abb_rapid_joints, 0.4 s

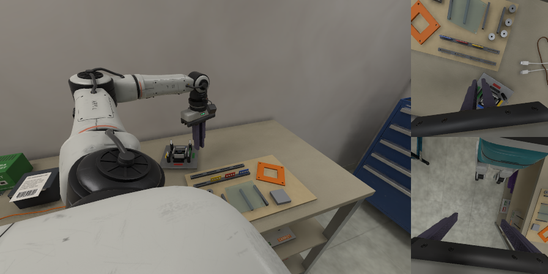R joints 125 30 -89 100 -56 102 -106, 371 -104 1206, 0 0 -100, 0 100 0, 128. L joints 67 105 -73 90 -84 85 -84, 277 642 974, 0 0 -100, -93 -36 0, 14. Torso joints 404. Base. Head 70 33. Camera 100 84 1393, 29 79 -54, 94 -34 0
T_ROB_R: MoveAbsJ [125.5,30.2,-88.9,100.4,-55.9,102.1,-105.7], vmax, fine, tool0;
T_ROB_R: g_MoveTo 128.0;
T_ROB_L: MoveAbsJ [66.9,105.4,-73.0,90.0,-84.3,84.7,-83.7], vmax, fine, tool0;
T_ROB_L: g_MoveTo 13.5;
Set_torso [403.6];
Set_base [0.0,0.0,0.0];
Set_head [69.9,32.9];

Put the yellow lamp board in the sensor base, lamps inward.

T_ROB_R: MoveAbsJ [125.4,30.2,-88.9,100.4,-55.9,102.1,-105.7], vmax, fine, tool0;
T_ROB_L: MoveAbsJ [69.3,105.2,-74.1,97.9,-85.6,85.3,-58.3], vmax, fine, tool0;
